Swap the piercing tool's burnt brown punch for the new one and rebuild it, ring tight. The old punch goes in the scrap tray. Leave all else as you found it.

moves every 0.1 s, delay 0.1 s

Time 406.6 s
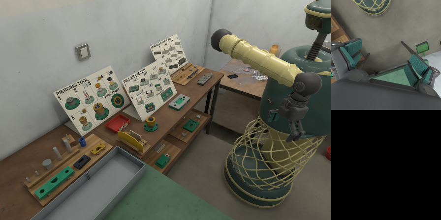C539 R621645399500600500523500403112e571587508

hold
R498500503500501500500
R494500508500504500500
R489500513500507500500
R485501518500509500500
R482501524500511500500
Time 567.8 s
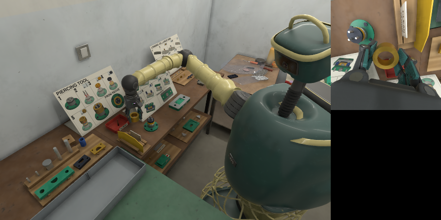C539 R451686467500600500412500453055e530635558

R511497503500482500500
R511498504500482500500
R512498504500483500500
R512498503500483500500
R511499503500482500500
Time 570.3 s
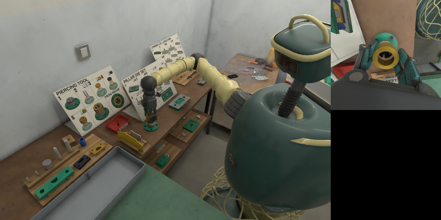C539 R474692475500600500549500413055e551644567

hold
hold
hold
R500500500
R500501500
R500502499
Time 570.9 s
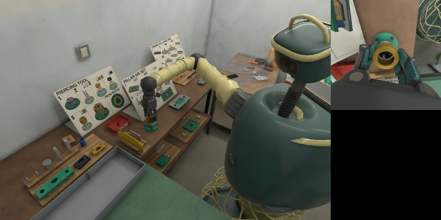C539 R474693475500600500551499414055e551645567

R500504499
R500505499
R500505500
R500505500
R501506499
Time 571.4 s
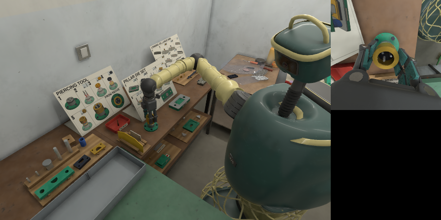C539 R474697475501600500551499414055e551645567

R501505499
R501505499
R500505499
R500504500
R500503500
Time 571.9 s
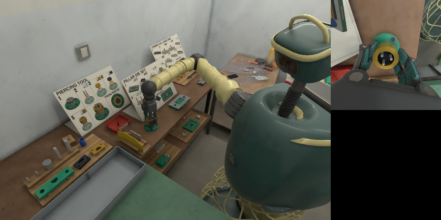C539 R474700475500600500551500414055e551645567

hold
R501501499500499500500
hold
hold
R501502499500504500500
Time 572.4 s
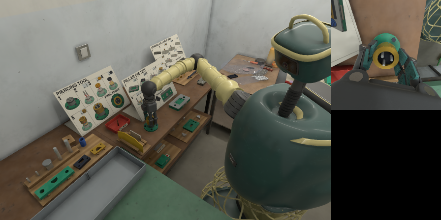C539 R474700475500600500552500415055e551645567

R501502499500508500500
R501503499500510500500
R501503499500510500500
R501503499500513500500
R501503499500517500500
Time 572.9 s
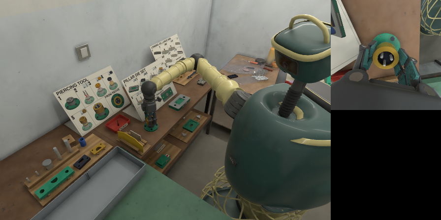C539 R474700475500600500535500406055e551645567

R501503499500521500500
R501503499500525500500
R501503499500529500500
R501503499500533500500
R500503499500536500500
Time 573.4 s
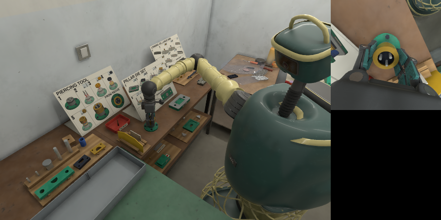C539 R474700475500600500487500401055e551645567

R500502499500537500500
R500502499500538500500
R500502499500538500500
R500502499500538500500
R500502500500538500500
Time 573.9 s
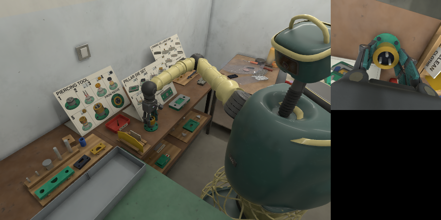C539 R474700475500600500432500427055e551645567

R501502500500538500500
R501502500500538499500
R501502500500538499500
R501502499500538499500
R501502499500538499500
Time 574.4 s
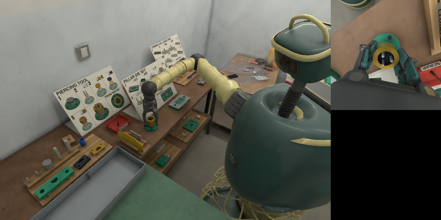C539 R474700475500600500401500488055e551645567

R501502499500538499500
R501502500500538499500
R501502500500538499500
R501502500500538499500
R501502500500538499500
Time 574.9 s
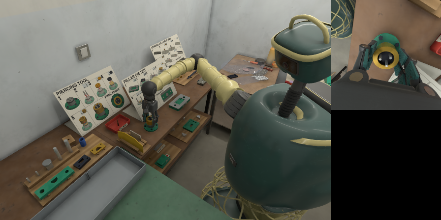C539 R474700475500600500421500561055e551645567

R501502500500538499500
R501502500500538499500
R501502499500538499500
R501502499500538499500
R501502499499538499500
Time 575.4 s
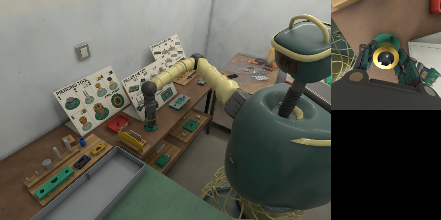C539 R474700475500600500472500596055e551645567

R501502499499538500500
R501502499499537500500
R501502499499537499500
R501502499499538499500
R501501499499538500500
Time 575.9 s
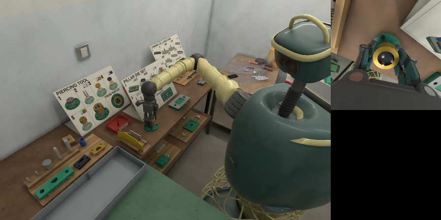C539 R474701475500600500546500589055e551645567

R501501499500538500500
R501501499500538500500
R501501499500538500500
R501501499500538500500
R501501499500537500500
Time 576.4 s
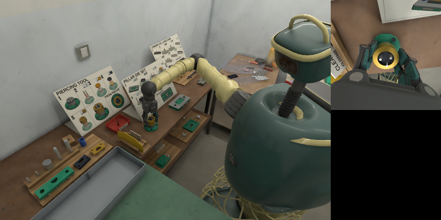C539 R474701475500600500593500538055e551645567

R501501499500534500500
R501501499500531500500
R501501499500528500500
R501501499500523500500
R501501499500519500500
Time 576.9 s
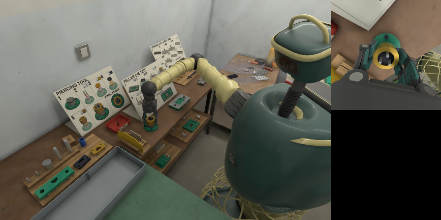C539 R474701475500600500599500488055e551645567

R501501499500515500500
R501501499500511500500
R501501499500506500500
hold
R501501499500501500500
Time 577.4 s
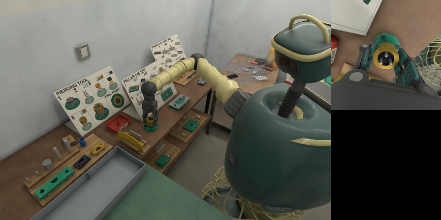C539 R474701475500600500595500468055e551645567

hold
hold
R501502499500500500519
hold
hold
hold
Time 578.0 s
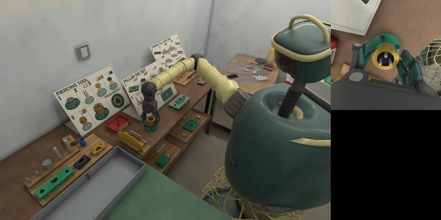C539 R474701475500600500595500468074e551645567

R500499500500499500500
R500499500500494500500
R500499499500489500500
R501499499500486500500
R501499499500483500500
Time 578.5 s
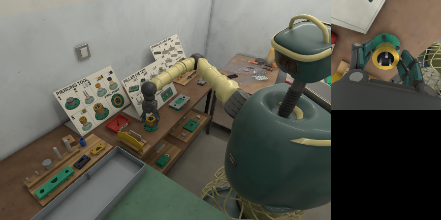C539 R474701475500600500598500481074e551645567

R500500500500477500500
R500500499500470500500
R500500499500461500500
R500499499500454500500
R500499500500451500500
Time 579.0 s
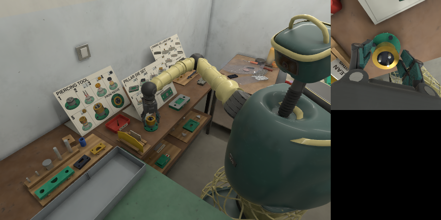C539 R474701475501600500590499543074e551645567

R500500500499449500500
R501500499499449500500
R501500499500450501500
R500500499500450501500
R500499500500449500500
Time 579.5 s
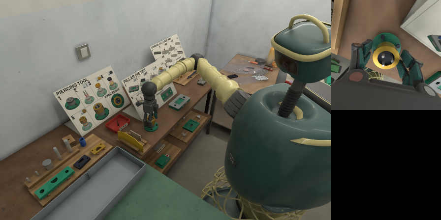C539 R474701475500600500527500596074e551645567

R500499500500449500500
R500500499500450500500
R500500499500450500500
R500499500500450500500
R500499500500449500500
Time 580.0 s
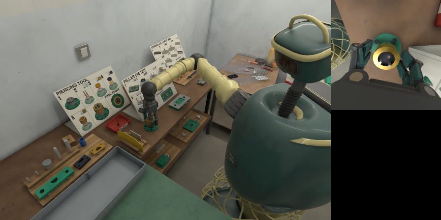C539 R474701475500600500437500578074e551645567

R500500500500449500500
R500500499500450500500
R500500499500450500500
R501499499500449500500
R500499500500449500500
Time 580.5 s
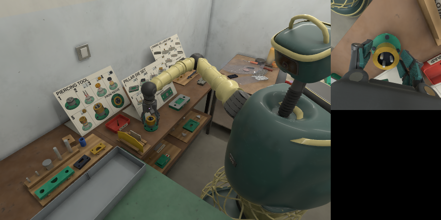C539 R474701475500600500400500494074e551645567

R500499500500450500500
R500500499500450500500
R501500499500449500500
R501499499500449500500
R500499500500450500500
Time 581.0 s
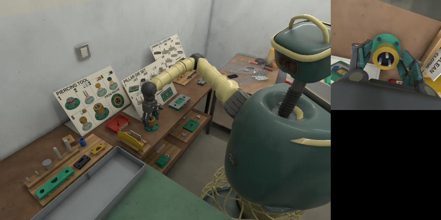C539 R474701475500600500456500410074e551645567

R500500500500450500500
R500500499500452500500
R500500499500458500500
R500499499500465500500
R501499500500473500500
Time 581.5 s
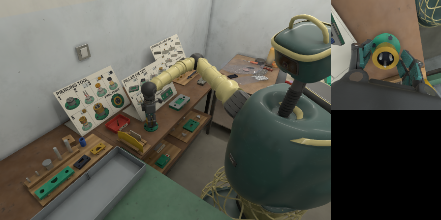C539 R474701475500600500536500407074e551645567

R501499500500482500500
R500500499500491500500
R500500499500497500500
hold
R500499500500500500460
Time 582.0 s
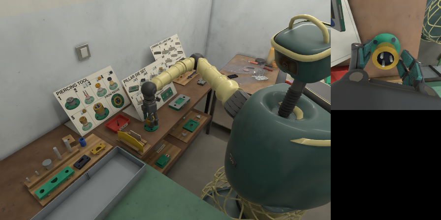C539 R474701475500600500552500414074e551645567

R500499499500500500460
R500500499500500500460
R501500500500500500460
R501500499500500500490
R501500499500500500490
R501500499500500500490
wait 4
R501501499500504500500
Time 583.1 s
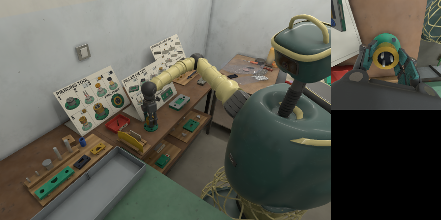C539 R474701475500600500552500415054e551645567

R501502499500508500500
R501502499500510500500
R501502499500511500500
R501502499500513500500
R501502499500517500500
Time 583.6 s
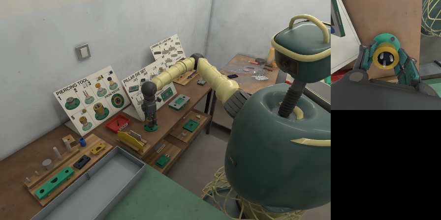C539 R474701475500600500540500408054e551645567

R501502499500521500500
R501502499500525500500
R501502499500530500500
R501502499500533499500
R501502499500535499500
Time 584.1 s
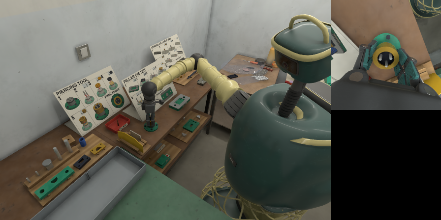C539 R474701475500600500493500400054e551645567

R501502499500537500500
R501502499500538500500
R501502499500538500500
R501502499500538500500
R501502499500538499500
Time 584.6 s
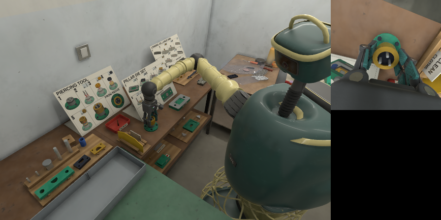C539 R474701475500600500437500422054e551645567

R501502499500538499500
R501502499500538500500
R501502499500538500500
R501502499500538500500
R501502499499538500500
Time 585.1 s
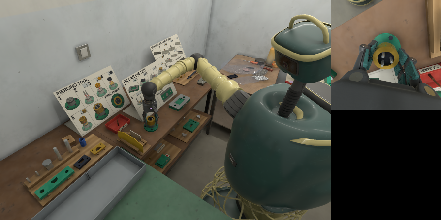C539 R474701475500600500402500481054e551645567

R501501499499538500500
R501501499500538500500
R501501499500538499500
R501501499500538499500
R501501499500538500500
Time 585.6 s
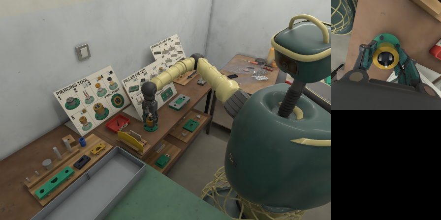C539 R474701475500600500417500555054e551645567

R501501499500538500500
R501501499500538500500
R501501499500538500500
R501501499500538500500
R501501499500538500500
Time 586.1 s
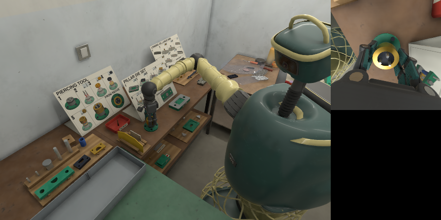C539 R474701475500600500465500594054e551645567

R501501499500538500500
R501501499500538500500
R501501499500538500500
R501501499500537500500
R501501499500537500500
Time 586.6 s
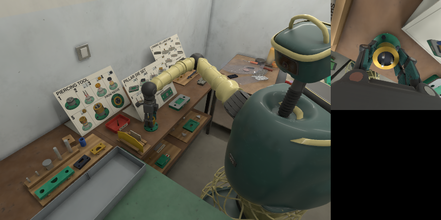C539 R474701475500600500541500591054e551645567

R501501499499538500500
R501501499499538500500
R501501499500538500500
R501500499500538500500
R501500499500537500500
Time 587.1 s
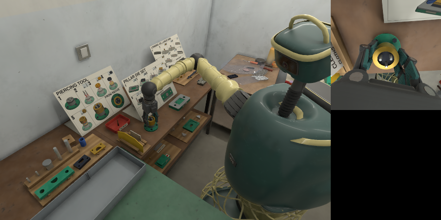C539 R474701475500600500590500544054e551645567

R501500499500535500500
R501500499500531500500
R501500499500527500500
R501500499500523500500
R501500499500520500500
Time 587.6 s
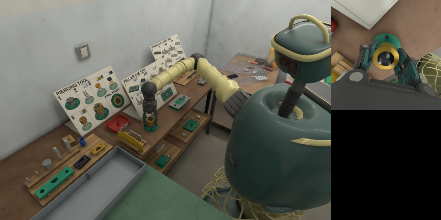C539 R474701475500600500599500488054e551645567

R501500499500515500500
R501500499500511500500
R501500499500506500500
hold
hold
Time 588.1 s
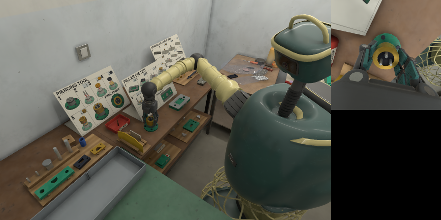C539 R474701475500600500595500468054e551645567

R501500499500501500520
hold
hold
hold
R500500500500497500500
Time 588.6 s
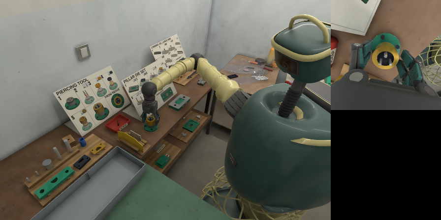C539 R474701475500600500594500467074e551645567

R500500500500491500500
R501500500500487500500
R501499499500485500500
R500499499500481500500
R500500499500476500500
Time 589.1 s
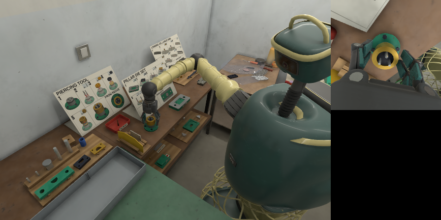C539 R474701475500600500600500492074e551645567

R500500500500468500500
R500500500500461500500
R500500500500455500500
R500499499500451500500
R500499499500450500500
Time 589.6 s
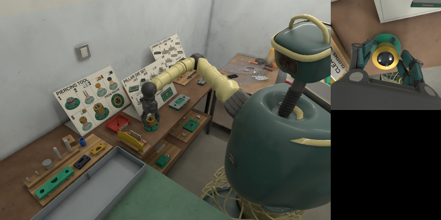C539 R474702475500600500584500555074e551645567

R501499499500450500500
R501500500500449500500
R500500500500448500500
R500499499500449500500
R500499499500449500500
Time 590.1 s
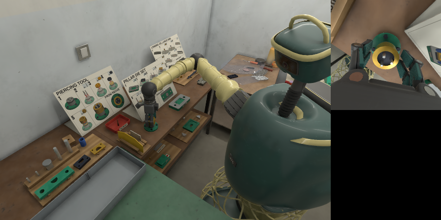C539 R474701475500600500494500600074e551645567

R500500499500449500500
R500500500499449500500
R500499500499449500500
R500499500500449500500
R500500499500449500500
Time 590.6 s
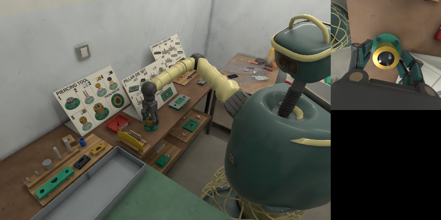C539 R474701475500600499420501560074e551645567

R500500499500449500500
R501500499500449500500
R501499500500449500500
R500499500500449500500
R500500500500449501500
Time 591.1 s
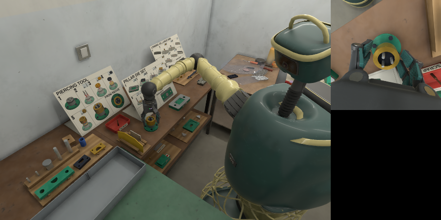C539 R474701475501600500408500460074e551645567

R500500499500449500500
R501499499500449500500
R500499499500449500500
R501500500500449500500
R500500500500451500500
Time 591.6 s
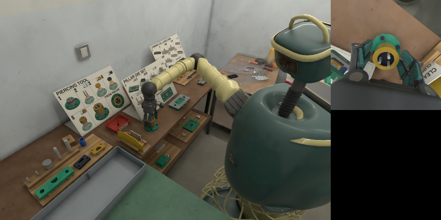C539 R474701475500600500480500402074e551645567

R500499499500453500500
R500499499500458500500
R500500499500464500500
R500500499500472500500
R500499499500479500500
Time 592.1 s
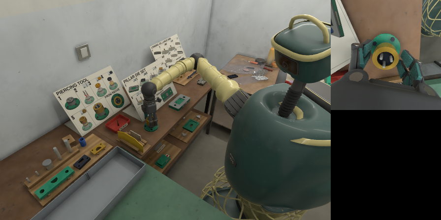C539 R474702475500600500551500414074e551644567

R500499500500487500500
hold
hold
R501500499500500500460
R501500499500500500460
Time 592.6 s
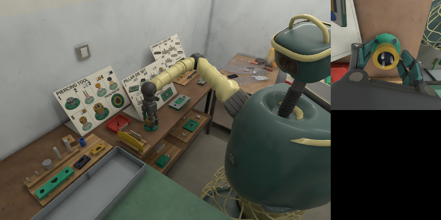C539 R474701475501600500560500420074e551644567

R500500499500500500460
hold
hold
R501499500
R501499500500500500460
R501499499500500500460
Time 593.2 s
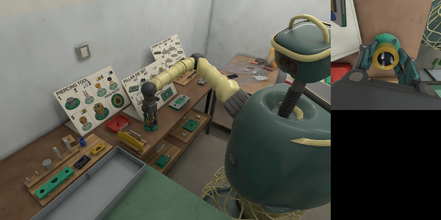C539 R474701475500600500560500420054e551645567

R501499499500500500490
R501499499500500500490
R501499499500500500490
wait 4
R501500499500504500500
R501501499500508500500
R501501499500510500500
R501501499500511500500
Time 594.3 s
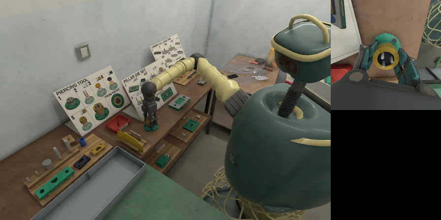C539 R474701475500600500554500416054e551645567

R501501499500515500500
R501501499500519500500
R501501499500524500500
R501501499500529500500
R501501499500533500500
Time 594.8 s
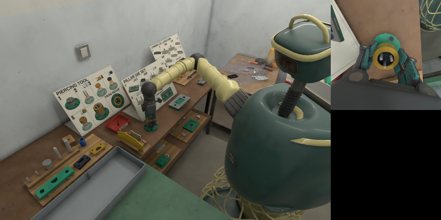C539 R474702475500600500522500403054e551645567

R501501499500536500500
R500501499500538500500
R500501499500538500500
R500501499500538500500
R500501500500537500500
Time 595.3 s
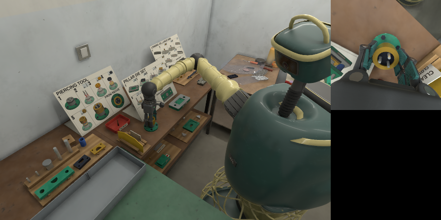C539 R474702475500600500457500410054e551645567

R500501500500537500500
R501501500500538500500
R501501500500538500500
R501501500500538499500
R501501500500538499500
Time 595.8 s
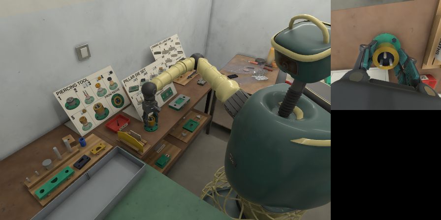C539 R474702475500600500409500459054e551645567

R501501500500537499500
R501501500500537499500
R501501500500538499500
R501501500500538499500
R501501500500538499500
